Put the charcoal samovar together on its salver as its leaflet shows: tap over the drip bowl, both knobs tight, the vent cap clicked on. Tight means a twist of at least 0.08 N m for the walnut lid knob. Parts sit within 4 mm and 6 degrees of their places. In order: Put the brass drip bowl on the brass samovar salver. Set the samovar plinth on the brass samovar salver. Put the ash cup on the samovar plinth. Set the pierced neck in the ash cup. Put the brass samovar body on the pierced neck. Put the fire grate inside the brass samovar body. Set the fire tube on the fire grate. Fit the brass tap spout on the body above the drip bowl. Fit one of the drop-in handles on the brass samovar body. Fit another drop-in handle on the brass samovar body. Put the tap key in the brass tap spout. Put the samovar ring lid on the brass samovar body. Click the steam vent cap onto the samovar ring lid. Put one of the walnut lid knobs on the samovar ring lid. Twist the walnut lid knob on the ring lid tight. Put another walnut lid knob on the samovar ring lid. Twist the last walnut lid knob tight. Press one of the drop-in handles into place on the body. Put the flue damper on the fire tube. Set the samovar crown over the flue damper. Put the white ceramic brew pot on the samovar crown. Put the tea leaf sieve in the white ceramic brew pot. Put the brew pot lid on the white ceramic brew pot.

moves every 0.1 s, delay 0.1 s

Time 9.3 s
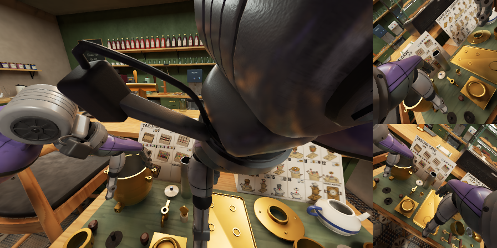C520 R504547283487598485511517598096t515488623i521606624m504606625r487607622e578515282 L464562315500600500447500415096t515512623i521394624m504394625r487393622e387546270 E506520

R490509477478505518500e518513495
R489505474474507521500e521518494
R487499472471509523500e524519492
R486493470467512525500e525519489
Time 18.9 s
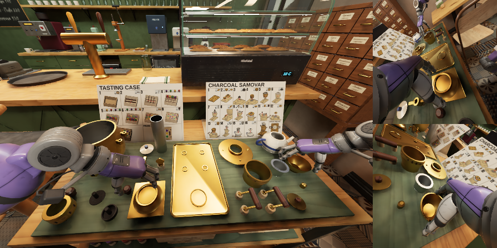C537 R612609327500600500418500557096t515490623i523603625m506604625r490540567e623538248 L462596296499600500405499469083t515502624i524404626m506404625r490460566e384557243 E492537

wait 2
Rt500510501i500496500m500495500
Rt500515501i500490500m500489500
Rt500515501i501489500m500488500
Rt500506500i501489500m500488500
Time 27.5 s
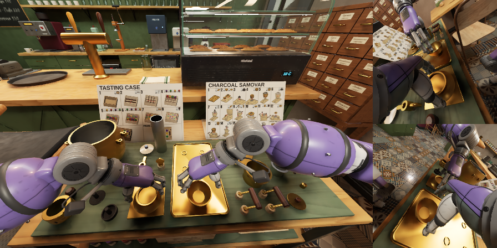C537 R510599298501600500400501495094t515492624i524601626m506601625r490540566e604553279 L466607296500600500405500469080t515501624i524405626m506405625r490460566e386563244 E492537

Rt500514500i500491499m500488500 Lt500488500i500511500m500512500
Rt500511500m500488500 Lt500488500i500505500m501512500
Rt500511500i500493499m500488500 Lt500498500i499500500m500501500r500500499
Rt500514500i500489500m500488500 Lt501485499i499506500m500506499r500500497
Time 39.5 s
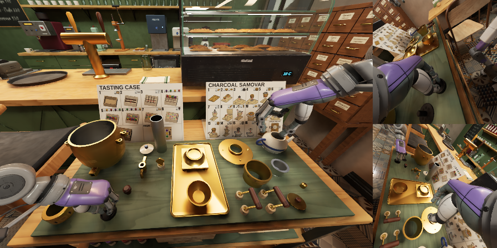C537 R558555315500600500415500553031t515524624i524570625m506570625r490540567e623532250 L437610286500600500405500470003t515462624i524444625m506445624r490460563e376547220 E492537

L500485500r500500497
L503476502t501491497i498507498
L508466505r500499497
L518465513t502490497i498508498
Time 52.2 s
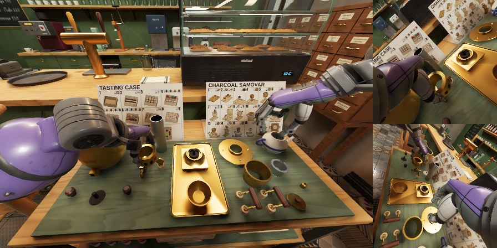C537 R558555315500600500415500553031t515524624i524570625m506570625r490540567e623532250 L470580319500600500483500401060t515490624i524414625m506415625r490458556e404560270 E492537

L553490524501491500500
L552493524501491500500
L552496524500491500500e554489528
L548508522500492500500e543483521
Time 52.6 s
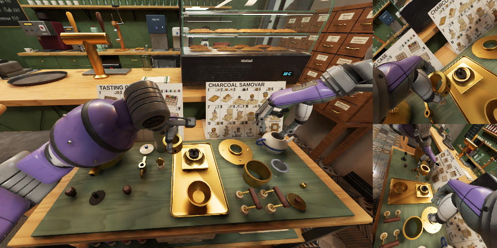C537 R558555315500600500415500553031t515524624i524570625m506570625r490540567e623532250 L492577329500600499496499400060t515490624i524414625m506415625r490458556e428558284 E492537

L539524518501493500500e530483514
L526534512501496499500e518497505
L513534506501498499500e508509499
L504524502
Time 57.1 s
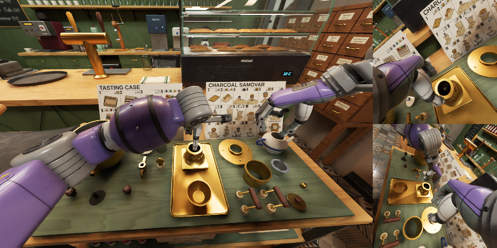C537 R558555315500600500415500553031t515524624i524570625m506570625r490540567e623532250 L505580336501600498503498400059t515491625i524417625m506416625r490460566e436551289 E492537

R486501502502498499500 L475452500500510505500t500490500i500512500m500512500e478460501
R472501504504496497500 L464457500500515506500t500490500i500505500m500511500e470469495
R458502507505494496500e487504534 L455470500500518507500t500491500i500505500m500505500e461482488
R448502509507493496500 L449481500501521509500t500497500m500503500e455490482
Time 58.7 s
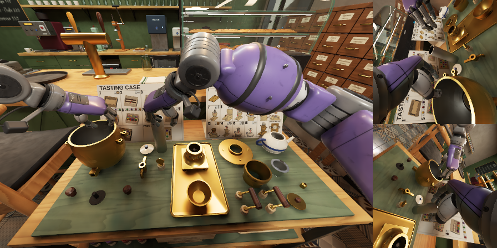C537 R476559329507591540401500517031t515524624i524570625m506570625r490540567e568535303 L420566336480588544409500459031t515476625i524430626m506431626r490460567e380543242 E492537

R444503509509492499500 L442506499510523503500
R443504509509491500500e452497506 L443506499509522502500e497501488
R444504510509492500500 L455505499508518502500e499500497
R444504510509492500500 L467504500506514502500
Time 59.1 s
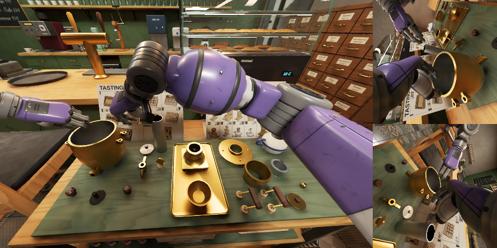C537 R452560333503586552400501505031t515524624i524570625m506570625r490540567e547534306 L398568336493580559401501488031t515476625i524430626m506431626r490460567e378544236 E492537

R446507510509492501500 L483503500503508501500
R450512509508492501500
R466519506506495501500
R484522503504497501500
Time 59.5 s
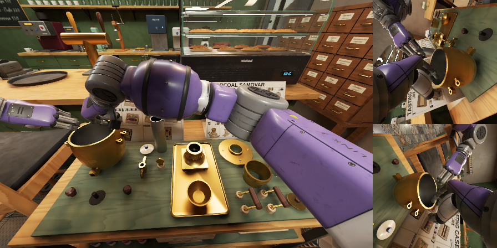C537 R432564337498580560400501495031t515524624i524570625m506570625r490540567e530536304 L394569336497579562400500495031t515476625i524430626m506431626r490460567e379545238 E492537

R496516503
hold
hold
hold
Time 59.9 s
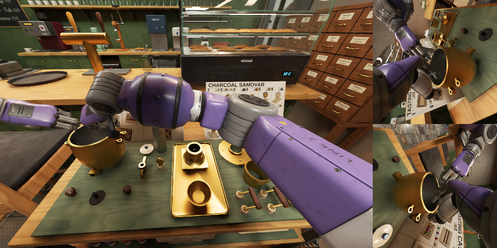C537 R431568337496579562400500494031t515524624i524570625m506570625r490540567e530539304 L394569336497579561400500495031t515476625i524430626m506431626r490460567e379545238 E492537

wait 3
R500508500 L500507500
R500516500 L500515500
R500520500 L500519500
R500518500e501506500 L500519500
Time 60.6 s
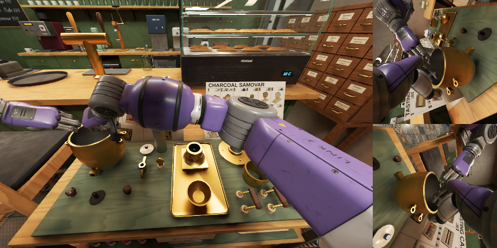C537 R431573337496579562400500494031t515524624i524570625m506570625r490540567e530542304 L394573336497579561400500495031t515476625i524430626m506431626r490460567e379546237 E492537

R501517500 L500517499
R501514500 L500515499
R500509500 L500509500
hold
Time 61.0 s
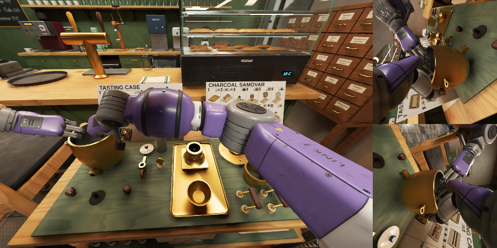C537 R431579337496579562400500494031t515524624i524570625m506570625r490540567e531544303 L394579335497579561400500495031t515476625i524430626m506431626r490460567e379548236 E492537

R500501500 L500500500
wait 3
Rt500505500i500496500m500495500 Lt500494500i500506500m500505500
hold
Ri500495500m500495500 Lt500494500i500507500m500506500
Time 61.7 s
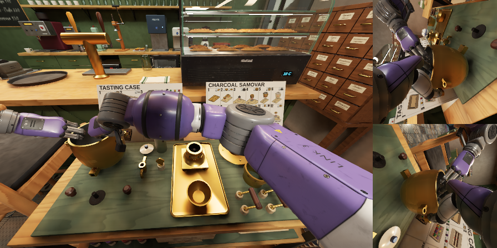C537 R431579337496579562400500494027t515526624i524568625m506567625r490540567e531544303 L394579335497579561400500495025t515473625i524433626m506433626r490460567e379548236 E492537

Rt500504500i500495500m500495500 Lt500495500i500507500m500506500
Ri500495500m500495500 Lt500496500i500507500m500506500
Rt500503500i500495500m500495500 Lt500495500i500507500m500506500
Rt500503500i500495500m500495500 Lt500495500i500507500m500506500
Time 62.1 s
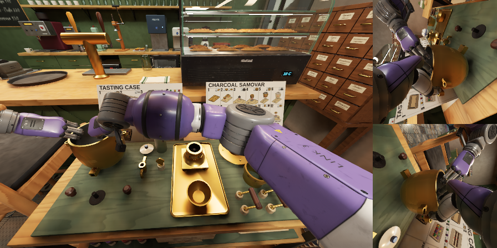C537 R431579337496579562400500494016t515530624i524562625m506561625r490540567e531544303 L394579335497579561400500495011t515467625i524442626m506440626r490460567e379548236 E492537

Rt500504500i500495500m500495500 Lt500495499i500507499m500501499
Rt500499500i500495500m500495500 Lt500495500
Ri500495500m500495500 Lt500495500i500502499
Ri500495500m500495500 Lt501492497i498506498m500506498r500500499
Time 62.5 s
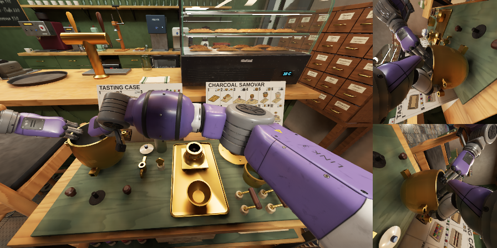C537 R431579337496579562400500494009t515531624i524556626m506555626r490540567e531544303 L394579335497579561400500495004t515463625i524447626m506441625r490460567e379548236 E492537

Rt500502500i500498500m500499500 Lt503476489i496514494m499515494r500500497
Rt501519494i498493496m499493495r500500498 Lt506463478i494522489m499522489
Rt504534486i496486493m498486491r500500497 Lt507460475i494523488m499522487r500500497
Rt505538482i496485492m498483489r500500497 Lm499522487r500500497
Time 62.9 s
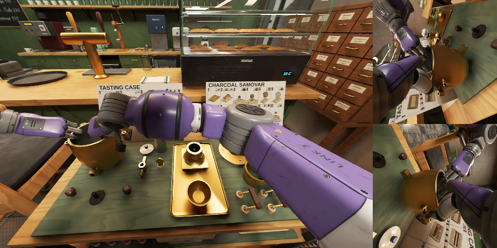C537 R431579337496579562400500494002t515534624i523549623m506552625r490540565e531544303 L394579335497579561400500495000t514460624i523449625m505444625r490460564e379548236 E492537

Rt506538479i497486492m497480487r500500497 Lr500500497
Rt506538478i496485492r500500497 Lr500500497
Ri495486492m497480487r500500497 Lr500499497
R498500500500500500500r500500497
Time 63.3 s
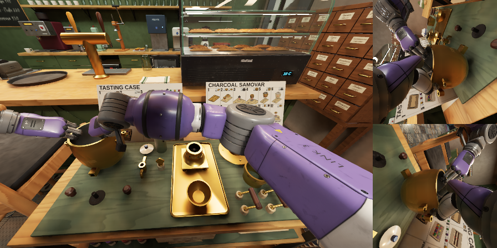C537 R432579337497579562400500494000t514537623i523548623m507552625r490540562e531544303 L394579335496579561400500495000t514460623i524449625m507444625r490460560e379548236 E492537

Rt508537479r500501497 Lr500499497
hold
R499499499i497485491m498479486r500501498
R499498499 Lr500499499
R499497500r500501498 L501497499
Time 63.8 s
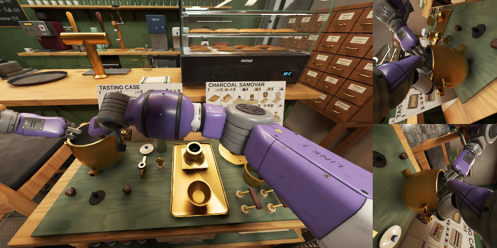C537 R432579337497579561400501494000t514537623i522548623m506552625r490541557e531544303 L394579335496579561400500495000t514460623i524449625m507444625r490458557e379548236 E492537

R499491500 L501491499
R500481499 L502481499
R508472495 L510473495
R521468488 L523468488
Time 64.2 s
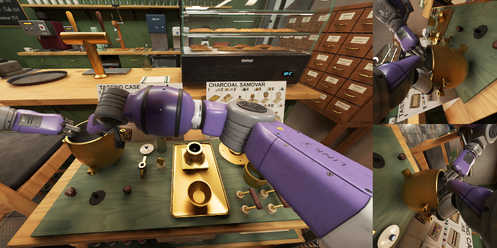C537 R433574337497579561400501494000t514537623i522549623m506552625r490542556e532541304 L395574335496579561400499495000t514460623i524449625m507444625r490458556e379546235 E492537

R532469483 L533470483e495488488
R537471481500501501500 L538472482e495487486
R538475481 L539476481
R537477482 L538478481
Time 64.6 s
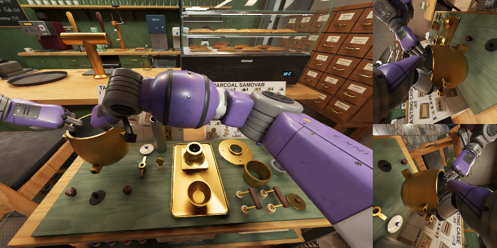C537 R447564330497579562400500495000t514537623i522548623m506552625r490542556e545537306 L409564328496579561400499494000t514460623i524449625m507444625r490458556e376542230 E492537

R537476482 L538478482
R538476481e534486498 L539477481
R538477481e533485496 L539478482t509460475i494521489r500499499
R539477482 L540478483
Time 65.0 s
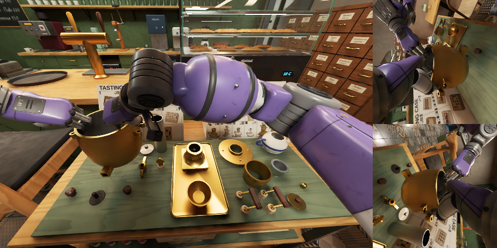C537 R462556323497579562400500495000t514537623i522548623m507552625r490542556e559533305 L425555321496579562400499494000t514460623i524449625m507445625r490457556e376539229 E492537

R540479486 L541480486500501499500
R542481491 L543483490
R544483496500501500500 L545485496
R545487501 L546488501
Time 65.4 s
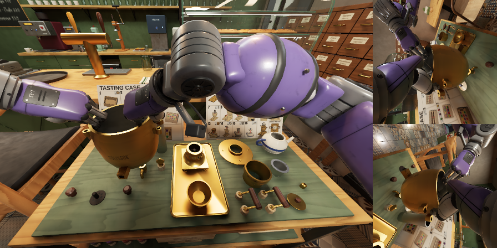C537 R479549319497579561400500495000t514537623i522548623m507552625r490542556e575531301 L442549317496579562400499495000t515460624i524449625m507445625r490457555e378539237 E492537

R545491506 L546492507e514499538
R543495511 L544496512e517499539
R543498516t509537479r500501500 L544498515e521500541
R543499518 L543500518500501499500e525501541
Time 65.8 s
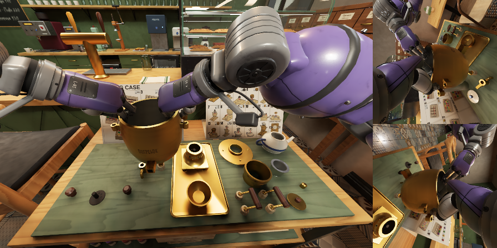C537 R498547323498579561400500495000t514537623i522548623m507552625r490542556e592532292 L460547322497579561400499495000t515460624i524449625m507445625r490457555e385539253 E492537

R542500519 L542501519e526501538
R541500519e530502473 L542501520e528500536
R541502519e527502473 L542502520e530500534
R541502519e524503474 L542503519e531500531
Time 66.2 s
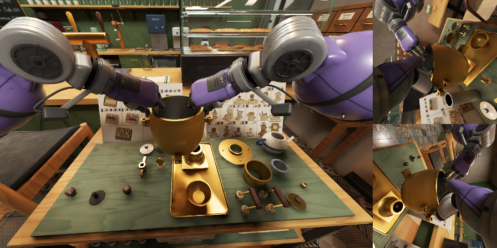C537 R515549331498579561400501495000t514537623i522548623m507552625r490543556e605534281 L477548330497579561400500495000t515460624i524449625m507445625r490457555e396539268 E492537

R535507516e519505478 L535509516e527503524
R523513511e513506484 L524514511501501500500e517507514
R511513505e507505490 L512514505e508508506
R503506501 L504507502e502505501
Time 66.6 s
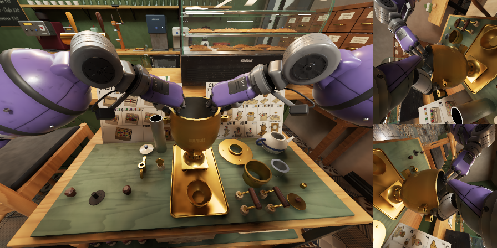C537 R525554336497579561400500495000t514537623i522548623m507552625r490543556e611536274 L488554335497579561400499496000t515460624i524449625m507445625r490457555e404541275 E492537

hold
Rt510537478m498478485
hold
hold
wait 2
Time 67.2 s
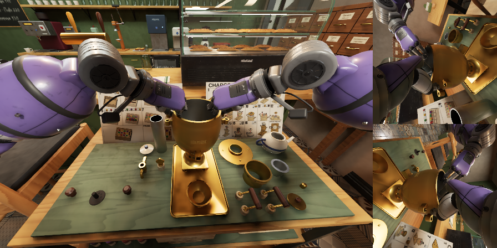C537 R526555336498579561400501495000t514537623i522549623m506552625r490543556e611536274 L488554335497579562400499496000t515460624i524449625m507445625r490457555e405541275 E492537

hold
R499497500
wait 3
R499500499 L500501499t510460474
R499503499 L500504498
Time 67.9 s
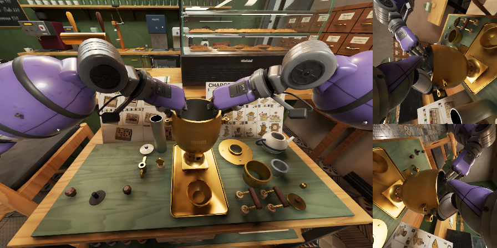C537 R526555336498579561400501495000t514537623i522549623m506552625r490543556e611536274 L488555335497579562400499496000t515460624i524449625m507445625r490457555e405541275 E492537

R499505499500501501500 L500506498
R499505498 L500506499
R499504498 L499505499
R499504499 L499505499
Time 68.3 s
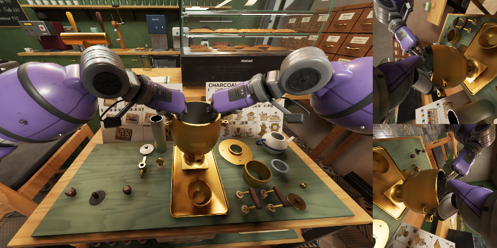C537 R526558336498579561400500496000t514537623i522549623m506553625r490543556e611537273 L488558335497579562400499496000t515460623i524449625m507445625r490457555e404543275 E492537

R499503500 L500505499
R499504499 L500505499
R499504499 L500504499
R499503498 L500504499
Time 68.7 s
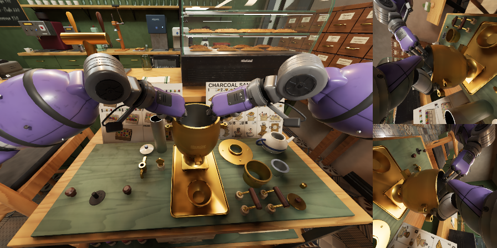C537 R525560336498579561400500496000t514537623i522548623m506552625r490543556e612538273 L488560335497579562400499496000t515460623i524449625m507445625r490457555e404545274 E492537

R500501499 Li494520490
Rt511537479i496484491
hold
L500502499
hold
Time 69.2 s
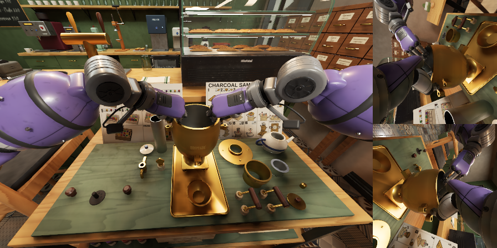C537 R526561336498579561400500496000t514537623i523548623m506552625r490543556e612538273 L488560335497578562400499496000t515460623i524449625m507445625r490457555e404545274 E492537

hold
R499503500t509529487i496488494m499483490 L500504500t508468484i496515493m498516491
Rt503511497i499496498m500494497 Lt503488496i499505498m499506497
R499502500500500500500t500499500i500501500m500501500 Lt500501500i501500500m501500500
Rm500502500 Lt501501500i503499500m501499500
Rt501499499i500502500m500502500 Lt501501500i501498500m500498500
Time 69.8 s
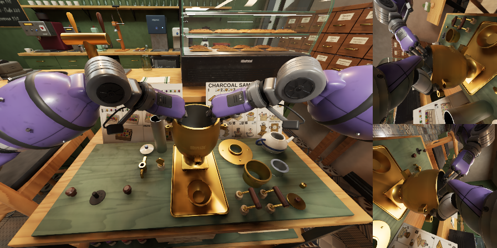C537 R525561336498579562400500496002t513534624i524549623m506553625r490543556e612539273 L488561335497578562400499496001t513463624i523448626m507444625r490457555e404545274 E492537

Rt501499499i500503500m500502500 Lt502501500i500497500m500497500
R500501500t501496500i500508501m500507500r500499501 Lt502504500i500493500m500494500r500501502
Rt502490501i500515502m500513501r500499505 Lt502511500i500487500m500490500r500501505
Rt502489501i500514502m500512500r500497506 Lt501512500i500487500m499491500r500501506
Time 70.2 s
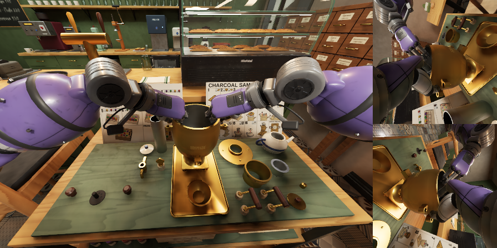C537 R525561336498579561400500496011t514531623i524555624m506558625r490543557e612539273 L488561335498579562400500496010t515466624i523443625m507439625r490457556e404546274 E492537

Rt501495501i500510501r500498507 Lt500507500r500501505
Rt500500501r500499505 Lr500501505
Lr500501504
R500498500t500502500r500500502 L500498500r500501503
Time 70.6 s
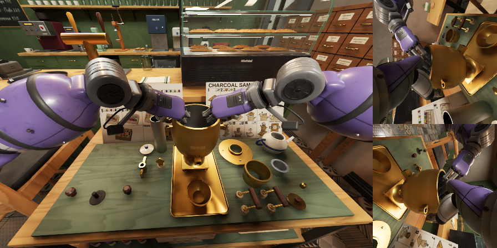C537 R525561336498579561400500496029t515524625i524567625m506568625r490540565e612539273 L488561335497579562400500496028t515475624i523432625m506432625r490459563e404546274 E492537

R500490500 L500490500r500501502
R500480500 L500481500
R501474500 L500475500
R501472500i500501500 L500473500
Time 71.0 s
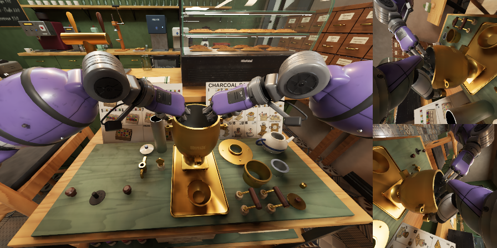C537 R525556336498579562400500496028t515525624i524568625m506568625r490540566e611537274 L488556335498579562400500496028t515475624i523432625m506432625r490460566e404542275 E492537

R507474500 L496474500
R516478499 L488476499
R529492491496500500500 L472487496498497500500
R537508482491500500500 L459499491496494500500e475496478
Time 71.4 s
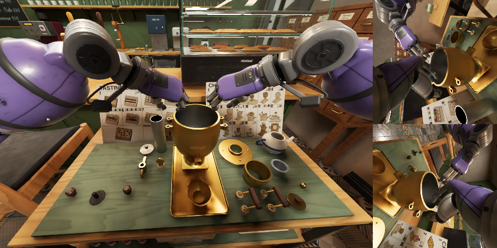C537 R530546336497579561400500496028t515525624i524568625m506568625r490540566e613534271 L485546334497579562400500496028t515475624i523432625m506432625r490460566e402538274 E492537

R532525473487500499500 L456515485493489501500
R522535467484500499500 L459526481491486501500
R516539465483500499500 L464533480489484501500
R515540465483499499500 L466535480488483500500
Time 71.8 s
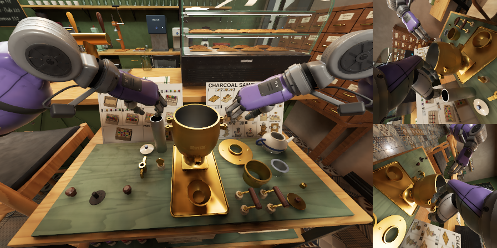C537 R542557324498589545400500496028t515525624i524568625m506568625r490540566e620535258 L467553328488585552402498480028t515475624i523432625m506432625r490460566e391540263 E492537

R514540465483499499500 L467535479488483499500
R514540465483500499500 L466536478489483499500
R514541464482500499500 L466536478489483498500
R515541465483499499500 L466535479489483497500
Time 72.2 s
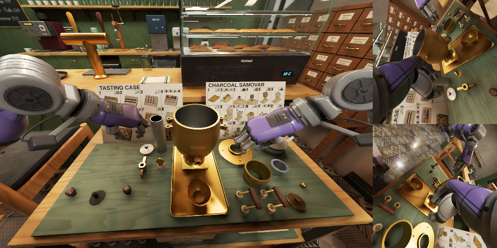C537 R548574308499597523400500495028t515525624i524568625m506568625r490540566e623534248 L453568318478592534410494458028t515475624i523432625m506432625r490460566e383544250 E492537

R514542468484499499500 L465535479489482497500
R511542473486500499500 L466535480489482496500
R507538482491500499500 L465536479489482495500
R504530491496500500500 L465536479490483495500
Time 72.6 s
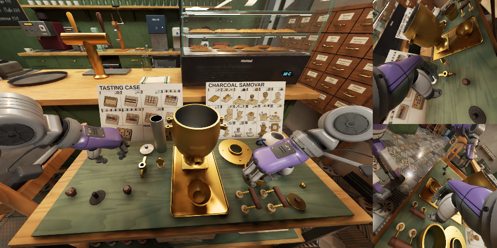C537 R553592295500600502400500495028t515525624i524568625m506568625r490540566e625534244 L438583309478597513423491437028t515475624i523432625m506432625r490460566e378545234 E492537

R501516497 L465535479491483495500
R500506499 L467533480491483494500
L473526484493486495500
L480520488495490496500
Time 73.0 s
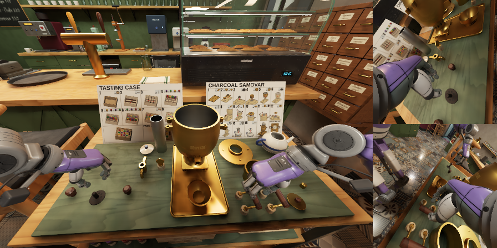C537 R553598293500600500400500495028t515525624i524568625m506568625r490540566e625534244 L425597299485599495439487422028t515475624i523432625m506432625r490460566e375542221 E492537

L490511494
hold
hold
L500499500
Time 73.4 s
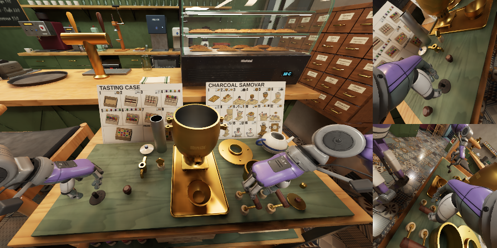C537 R553598293500600500400500495028t515525624i524568625m506568625r490540566e625534244 L421601297488599492444486419028t515475624i523432625m506432625r490460566e375541219 E492537

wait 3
L500508500
L500516500
L500520500
L500518500
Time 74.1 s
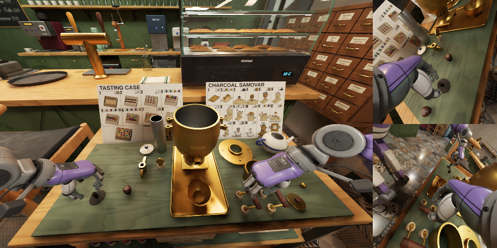C537 R553597293500600500400500495028t515525624i524568625m506568625r490540566e625534244 L421605297488599492444486419028t515475624i523432625m506432625r490460566e375543219 E492537

L500512500
hold
hold
hold
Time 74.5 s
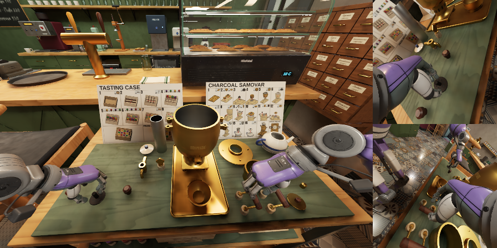C537 R553597293500600500400500495028t515525624i524568625m506568625r490540566e625534244 L421609297488599492444486419028t515475624i523432625m506432625r490460566e375544220 E492537

hold
Lt500496500i500505500m500505500
hold
Lt500496500i500505500m500505500
Lt500497500i500505500m500505500
Lt500497500i500505500m500505500
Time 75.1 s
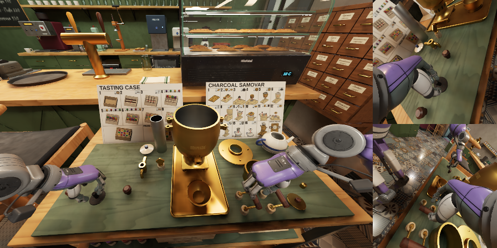C537 R553597293500600500400500495028t515525624i524568625m506568625r490540566e625534244 L421609297488599492444486419018t515471624i524438626m506438625r490460566e375544220 E492537

Lt500497500i500505500m500505500
Lt500496500i500506500m500505500
Lt500496500i500506500m500505500
Lt500496500i500506500m500505500
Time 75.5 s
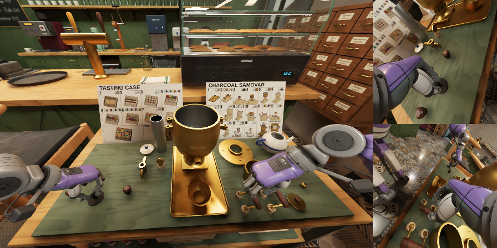C537 R553597293500600500400500495028t515525624i524568625m506568625r490540566e625534244 L421609297488599492444486419008t515467624i524444626m506444625r490460566e375544220 E492537

Lt500501500i500501499m500505500
Lt500497499i499503498m500501499
Lt501492498i499505498m500501498r500500497
Lt501493498i499503499m500500499
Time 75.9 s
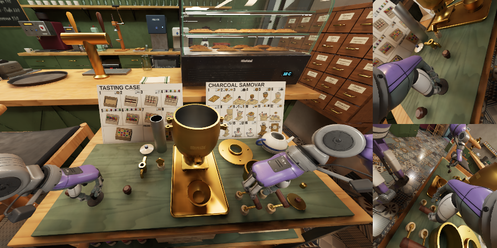C537 R553597293500600500400500495028t515525624i524568625m506568625r490540566e625534244 L421609297488599492444486419005t515466624i524445625m506447625r490460565e375544220 E492537

Li499504499r500500497
L500499500m500502500r500500497
L500497500m500502499
L500492500r500500497
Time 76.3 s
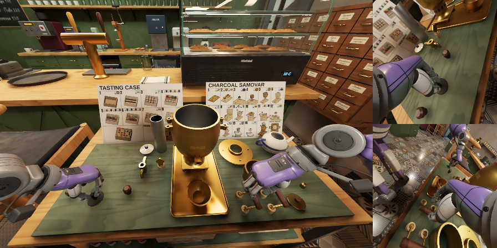C537 R553597293500600500400500495028t515525624i524568625m506568625r490540566e625534244 L421609297488599492444486419005t515466624i524445626m506447625r490460561e375543220 E492537

L500485500
L501474500500499500500
L502464501r500499499
L505454502t501494498
